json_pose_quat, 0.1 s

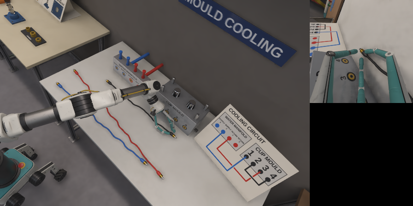R 648 -811 35, -16 -79 -59, 11 58 -81, 26, tips 0 -21 199, 16 10 199, -16 10 199. Base. Camera 62 -832 1030, 57 16 -81, 49 -85 18
{"arm": {"position": [0.648, -0.811, 0.035], "rotation": [0.045, -0.086, -0.887, 0.452], "gripper": 0.026, "thumb": [0.000, -0.021, 0.199], "index": [0.016, 0.010, 0.199], "middle": [-0.016, 0.010, 0.199]}, "base": [0.000, 0.000, 0.000]}

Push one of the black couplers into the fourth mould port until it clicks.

{"arm": {"position": [0.647, -0.822, 0.020], "rotation": [0.045, -0.086, -0.887, 0.451], "gripper": 0.030, "thumb": [0.000, -0.022, 0.200], "index": [0.018, 0.011, 0.200], "middle": [-0.018, 0.011, 0.200]}}
